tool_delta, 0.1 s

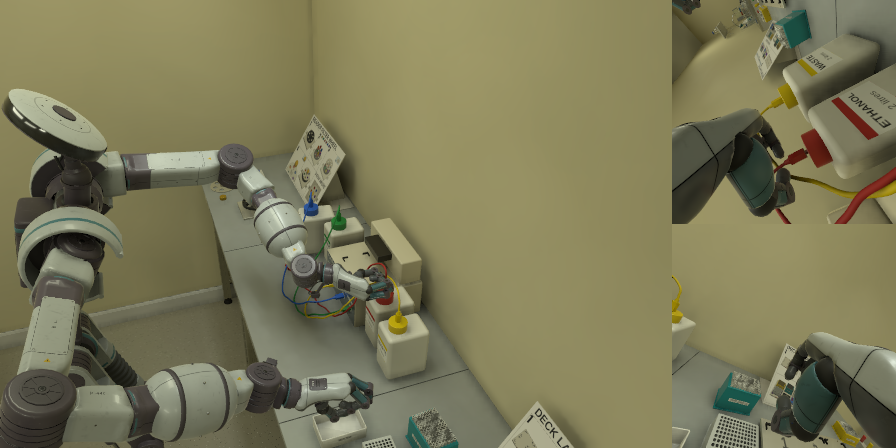R 46 1151 909, 54 84 3, 84 -54 6, 16, tips 24 33 133, 26 84 135, 8 54 93. L 154 1150 1393, 87 8 49, -49 5 87, 8, tips 24 -38 133, 26 -79 136, 8 -54 93. Base. Camera 1394, 0 56 83, 100 0 0

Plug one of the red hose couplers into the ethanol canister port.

R500500500500500500499t500500500i499500500m500499500 L502500500500500500494t500496500i500505500m500500500
